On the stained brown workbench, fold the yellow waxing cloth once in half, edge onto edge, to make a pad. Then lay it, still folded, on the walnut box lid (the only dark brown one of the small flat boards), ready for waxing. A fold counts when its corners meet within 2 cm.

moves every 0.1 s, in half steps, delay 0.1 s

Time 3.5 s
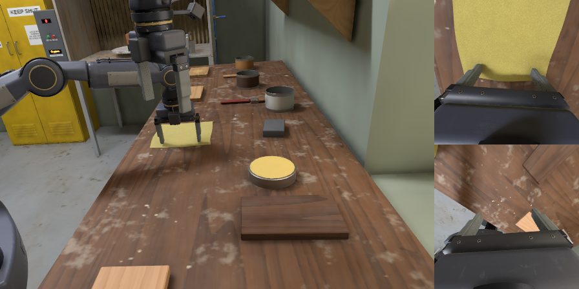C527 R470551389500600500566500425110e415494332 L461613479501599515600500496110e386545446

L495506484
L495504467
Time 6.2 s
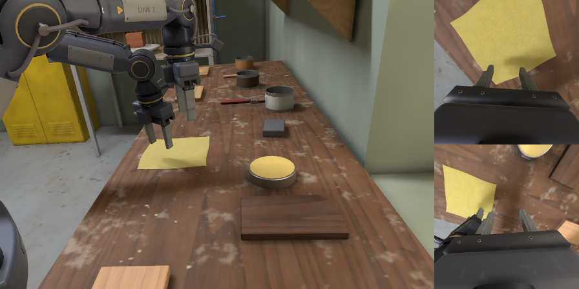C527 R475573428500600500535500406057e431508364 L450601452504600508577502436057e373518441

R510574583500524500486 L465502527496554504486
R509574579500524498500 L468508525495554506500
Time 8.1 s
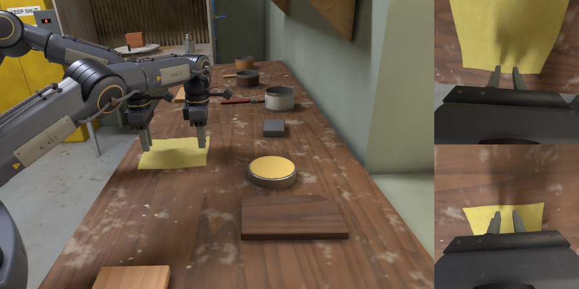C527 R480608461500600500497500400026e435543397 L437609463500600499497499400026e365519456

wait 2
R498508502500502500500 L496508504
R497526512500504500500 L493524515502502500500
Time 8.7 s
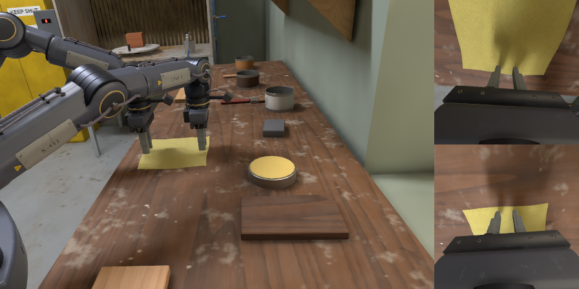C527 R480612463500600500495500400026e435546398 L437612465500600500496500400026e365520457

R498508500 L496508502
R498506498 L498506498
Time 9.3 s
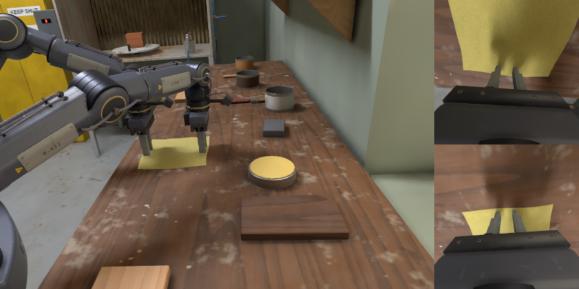C527 R480614464500600500495500400026e434549400 L436614466500600500496500400025e366521458

L498504498
hold
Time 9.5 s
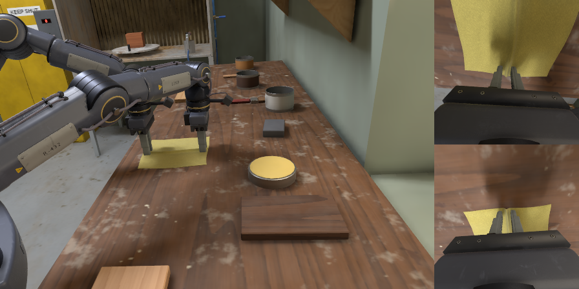C527 R480614464500600500495500400018e434549400 L436614466500600500496500400018e366521458

R496506496500500500493 L498504498500500500493
hold
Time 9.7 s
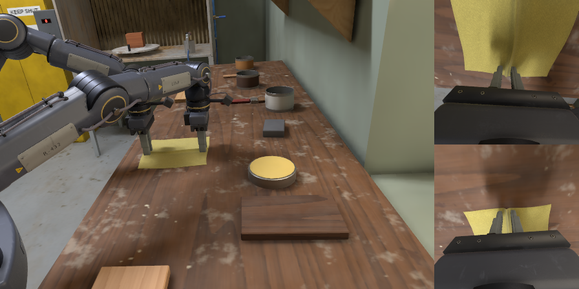C527 R480614464500600500495500400012e434549400 L436614466500600500496500400012e366521458

hold
hold
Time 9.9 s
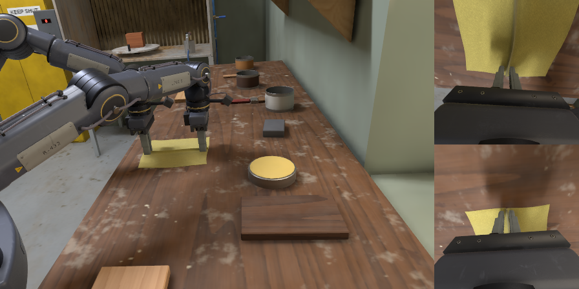C527 R480614464501600501495501400011e434548399 L436614466500600500496500400011e366521458

R496506498500500502496 L496504500500500500496
hold
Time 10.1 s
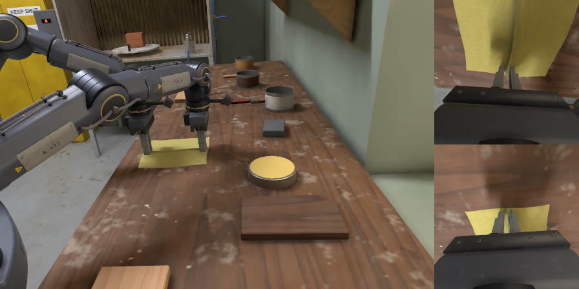C527 R480614464501600500495500400005e434548399 L436614466500600500496500400005e366521458

hold
hold
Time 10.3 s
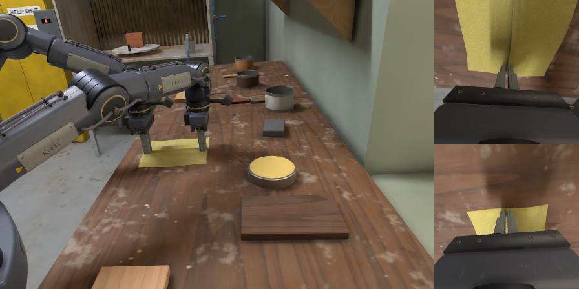C527 R480614464500600501495501400005e434548399 L436614466501600500496500400005e366521458

R498506498498500500495 L498506500500500502495
hold
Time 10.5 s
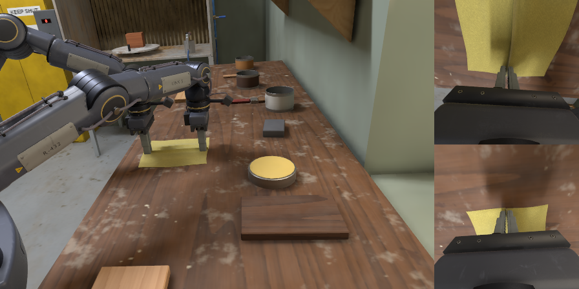C527 R480614464500600500495500400002e434548399 L436614466501600500496500400002e365521458

L498504500
hold
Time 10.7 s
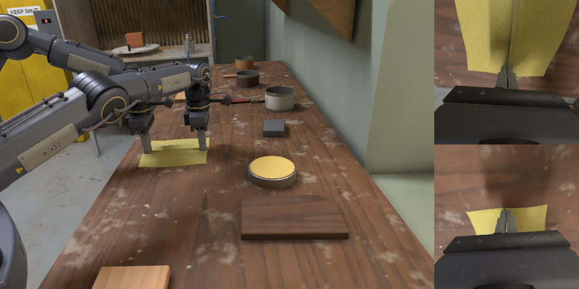C527 R480614464500600500495500400002e434549400 L436614466500600500496500400002e366522458

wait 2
R498484500504500500500 L498482502504500498500
R498460504508500501500 L498458504508500499500
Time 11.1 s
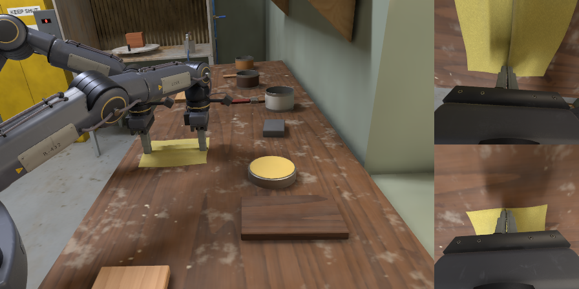C527 R480613464500600500495500400002e434549400 L436614466500600500496500400002e366522458

R497432510514500499500 L499432510514500499500
R496418518518500500500 L498420518518500500500
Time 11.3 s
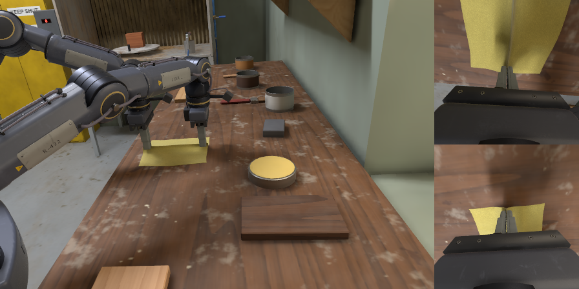C527 R480608465500600504495504400002e434546399 L437608467500600504496504400002e365519457

R498414526524500498500 L500416526524500500500
R500420526526498498500 L500420526526500500500
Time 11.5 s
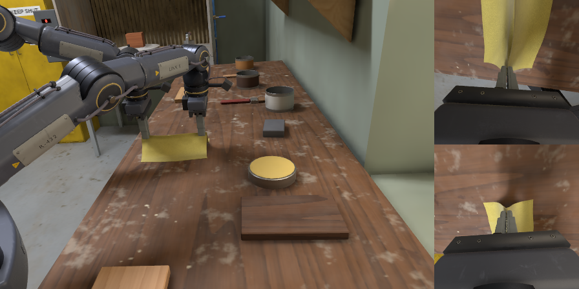C527 R480600467500599511495511401002e434541397 L437600469501599511496511401002e363515454

R498446498522498498500 L498446498522500500500
R497480464514500499500 L497478466516500499500
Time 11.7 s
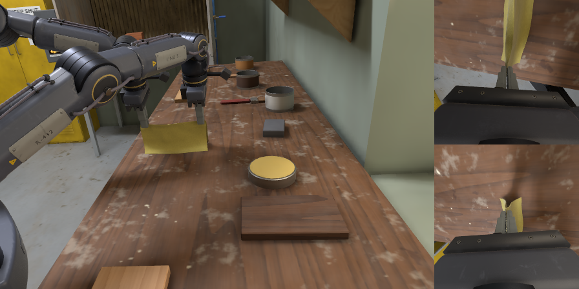C527 R480592470501598520496520402002e434537394 L437592472501598520496520402002e362512451

R496508435 L496512435
R495528423 L497530425
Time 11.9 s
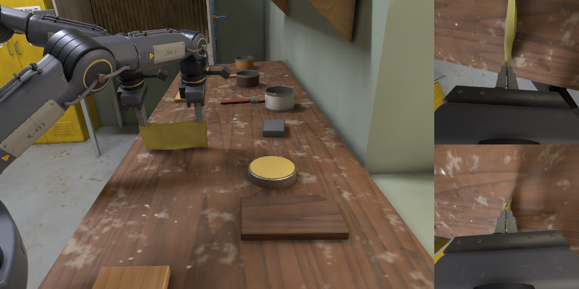C527 R480591465501597524496524403002e435529387 L436591466501597525496525403002e361510447

R493540421 L495540423
R493544423 L495544425
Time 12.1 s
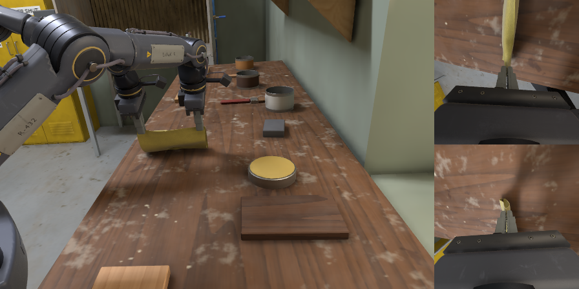C527 R479595457501597524496524403002e436522379 L436595458501597525496525403002e362509444

R495548427500500500500 L495550427
R496550433 L496550433
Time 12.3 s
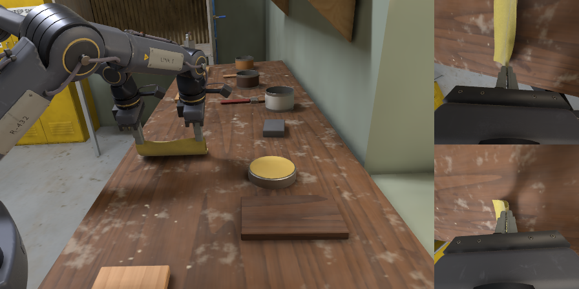C527 R479600449501597524496524403002e437519373 L436600451501597525496525403002e364509441

R495548445 L497548445
R496542455 L496544455
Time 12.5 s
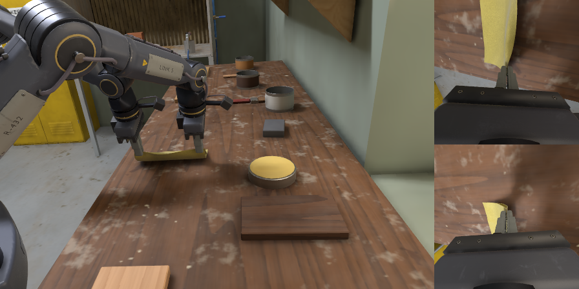C527 R479605442501597525496525403002e438517368 L436605444500597525496525403002e366510438

R495534465 L495536467
R496524478500500500524 L496526478500500498524
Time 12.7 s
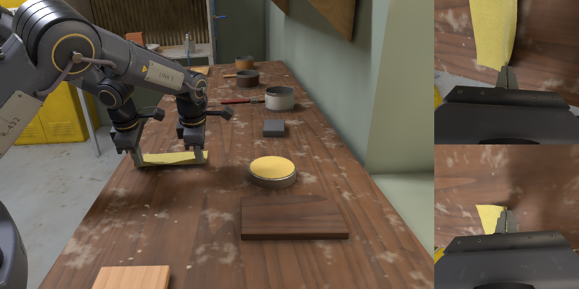C527 R478610438501597524496524403002e439516366 L436610440500597525496525403002e369511436

R497514488 L497514488
hold
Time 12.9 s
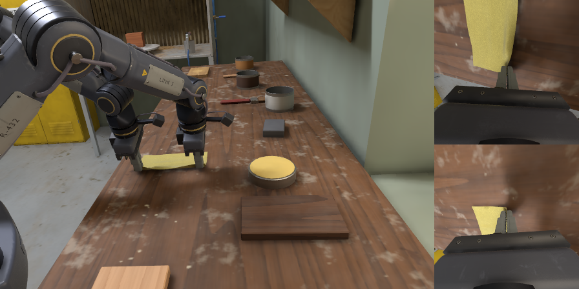C527 R478612436501597525495525403004e439516365 L435612438501597525496525403002e370512434

hold
R496498500
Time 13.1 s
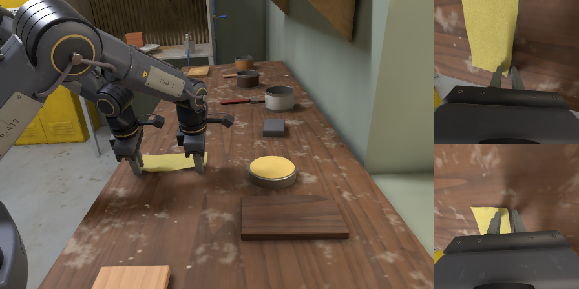C527 R478612436501597525495525403026e439517364 L436612437501597525496525403026e370512434

hold
R496496500 L496496500500500498500
R498486500501502494500 L496488500499502490500
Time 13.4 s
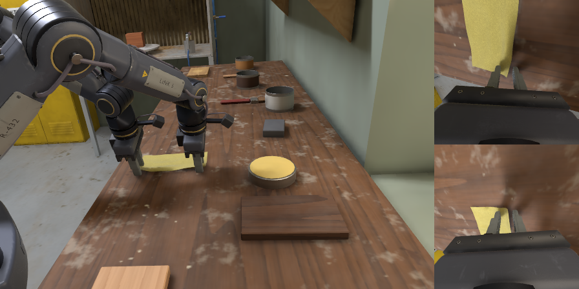C527 R478612435501597525495525403026e439517364 L436612437501597525496525403026e370512434

R496476498499504488500 L494478497498506478500
R494472497500504482500 L492474499499508468500
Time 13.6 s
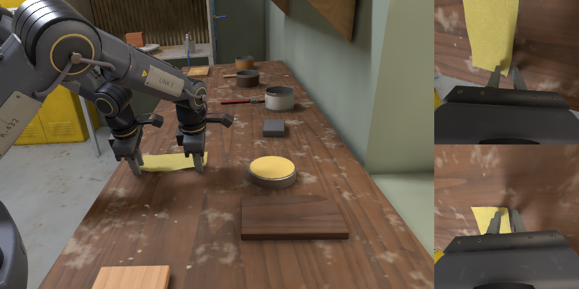C527 R478612435503597525495525403026e439516364 L435612437504597525496525403026e369511434

R494478497500504480500 L490478497499508466500
R496484498500504480500 L488484497499510464500
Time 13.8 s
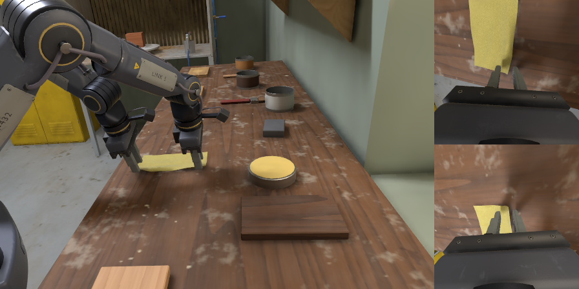C527 R478609435509597524495525403026e436512364 L435609437515596524496525403026e364506435

R494486497500506480500 L486488497499510464500
R492490495498506480500 L486488497499510464500
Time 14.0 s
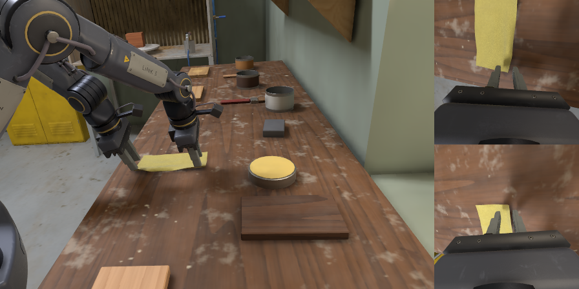C527 R478607435516596524496525403026e432509365 L434607437528593524496526403026e358502434

R492490495498504482500 L486490497499508466500
R494494495499504484500 L490494497499508470500e483480442
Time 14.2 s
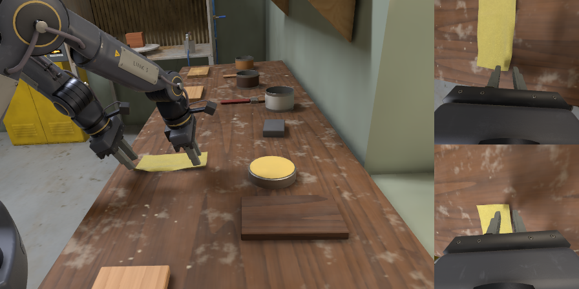C527 R477606435524594523495525403026e428507366 L433606437541588522496526403026e354499431

R498496498501504488500 L489502493496506480500e497490427
R498498500499502490500 L483512488495506487500e512502389
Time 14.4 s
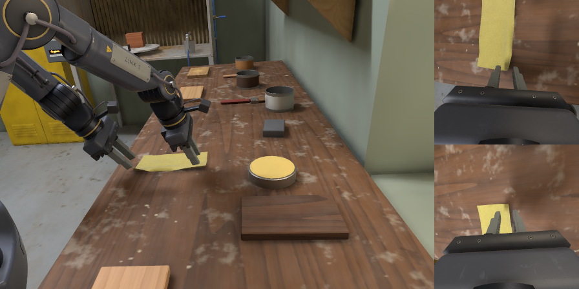C527 R477606434529593522495525403026e425505367 L432606437551583520496526404026e352496425

R498498498499502488500 L491502493497506484500e520518347
R498500496499504486500e478494518 L502488500501506472500e527540336
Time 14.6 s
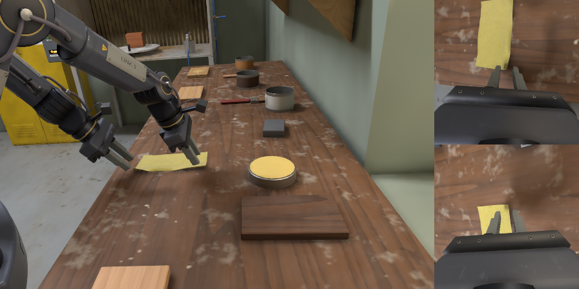C527 R477605434533592522496525403026e424504368 L430607436555582517495524403026e352496414

R498500498499504486500 L506482505501506470500e528548372
R498500500499502490500 L504488504502504480500e521536430
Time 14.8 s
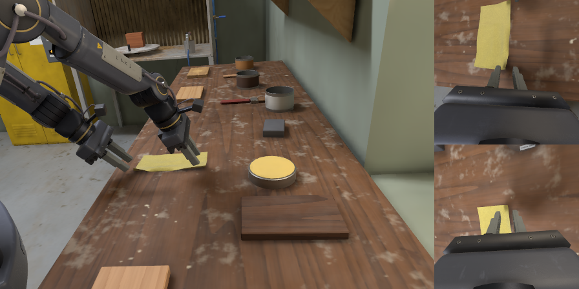C527 R477605434538590522496525403026e421503370 L430606435563576516495524403026e355500397

R498498502 L500496502501500492500e510514477
Le504504496
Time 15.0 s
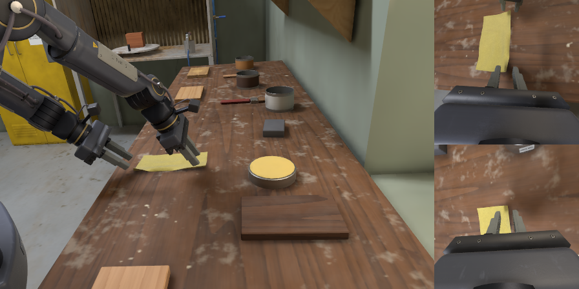C527 R477606434541589521496525403026e419503372 L431605436569571515495525403026e357504389

hold
R500502500 L502502500
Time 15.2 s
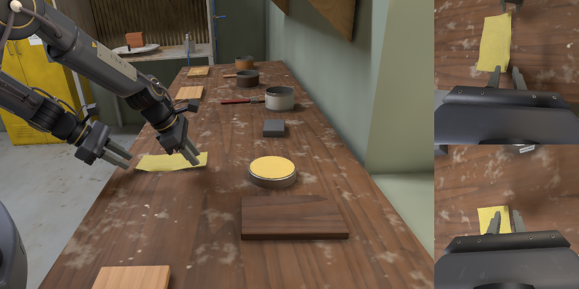C527 R477606434542588521496525403026e419503372 L431605436569570515496525403026e357504388

R506512503 L514512503
R512524505 L524524506
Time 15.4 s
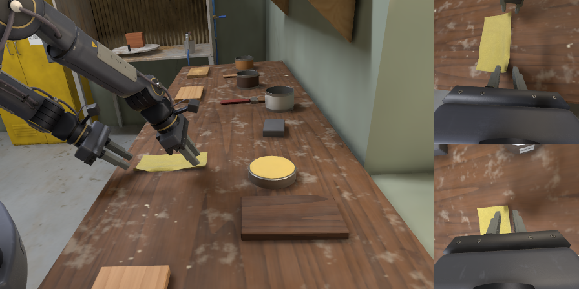C527 R477606434542588521496525403026e419503372 L431605436569570515496525403026e357504388

R513526507 L525528508
R510522505 L522520506500502498500
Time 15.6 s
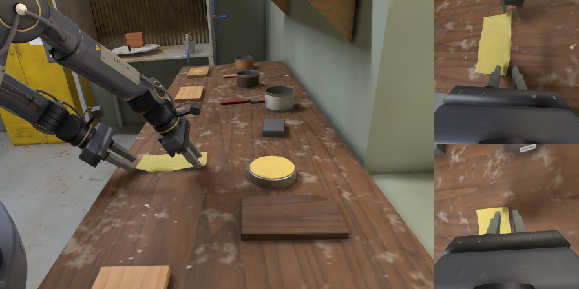C527 R478608435542588521496525403026e420505374 L434608436569570515496525403026e361507388

R504512502 L510510503
hold
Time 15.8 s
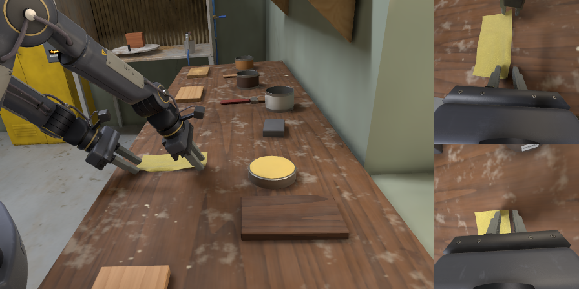C527 R480611435542588521496525403026e421506376 L436610437570570515496525403026e364509388

hold
R498498500500500500487 L498498500500500500487
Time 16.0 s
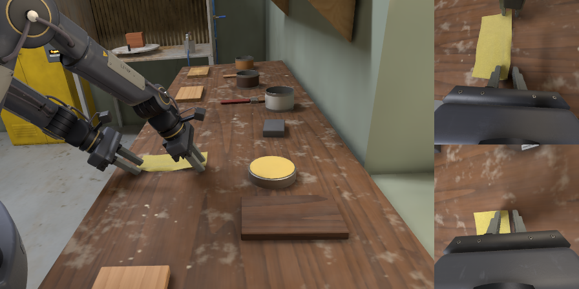C527 R480612435542588521496525403026e421507376 L437611437570570515495525403026e365510388

hold
hold
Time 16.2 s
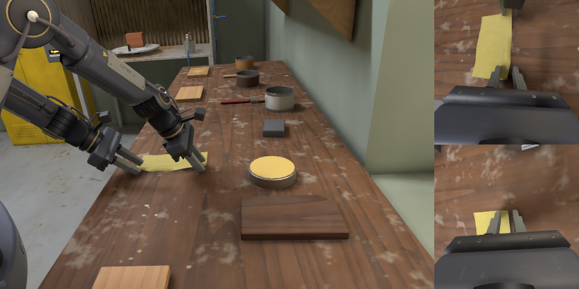C527 R480612435542589521496524403026e421507376 L437611437570570515495525403026e365510388

hold
hold
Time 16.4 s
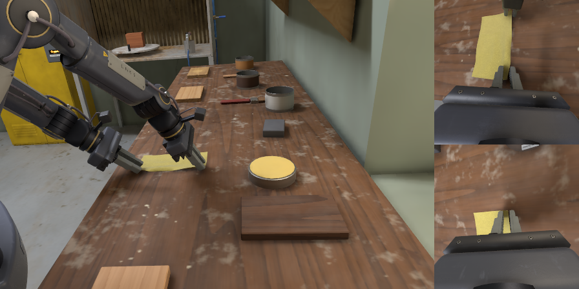C527 R480612435542589521496525403013e422507376 L437611437570570515495525403013e365510388

R498498500
R498498500500500500487 L498500500500500500487
hold
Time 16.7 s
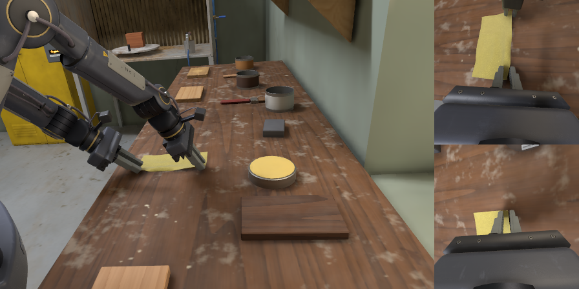C527 R480612435542589521496525403013e422507376 L437611437570570515495525403013e365510388

hold
hold
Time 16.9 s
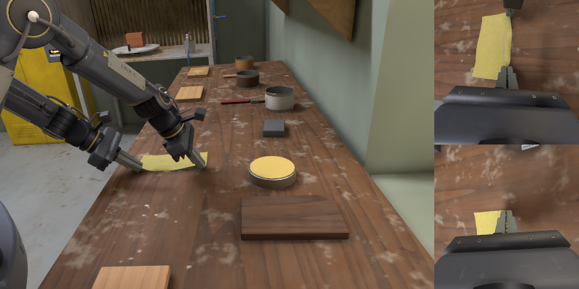C527 R480612435542589521496525403002e422507376 L437611437570570515495525403002e365510388

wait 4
R498498502
hold
hold
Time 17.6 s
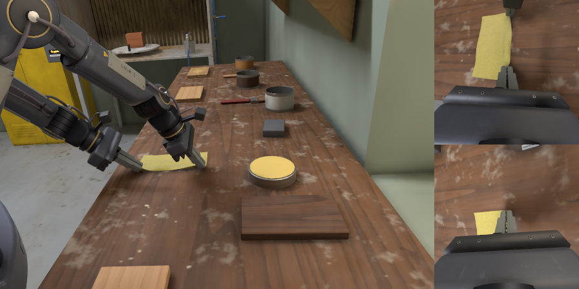C527 R480612435542589521496525403002e422507376 L437611437570570515495525403002e365510388

R498494500 L498494500
R500470500 L500470498
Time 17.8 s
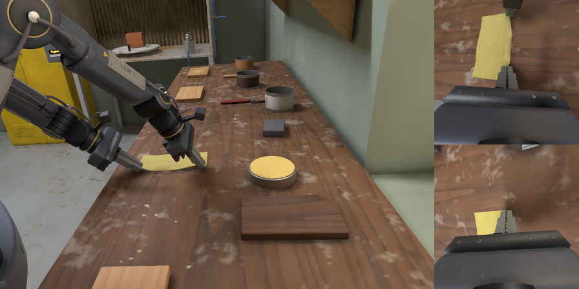C527 R480612435542589521496525403002e422507376 L437611437570570515495525403002e365510388

R502442498 L504444496
R507416493 L509418493498500500500
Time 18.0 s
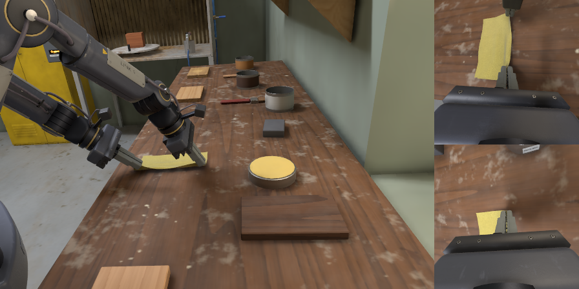C527 R480608435542589521496525403002e421506375 L437607437570570515495525403002e363508390

R513406489 L513408491498498502500
R515418489 L515420491498498502500e427442616
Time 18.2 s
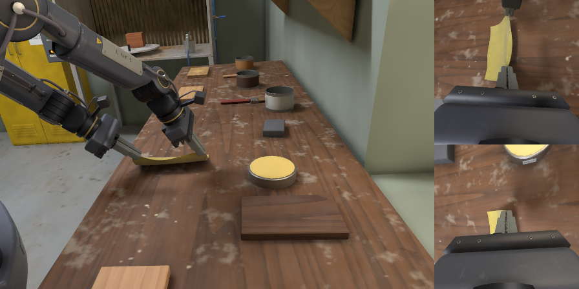C527 R481599434542589521496525403002e421503370 L438599436570570514495524403002e356501396

R515440491 L517438494498500500500e446466626
R515454491 L517452494e462486625
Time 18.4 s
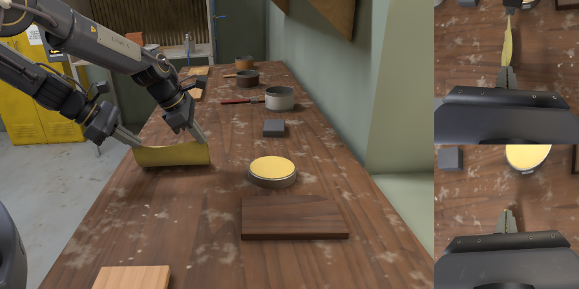C527 R483591433541589521496525403002e420501366 L440591435569571514496524403002e348494408

R515456491 L515452493e471496600
R532458481500502500500 L530456481496500500500e492506570
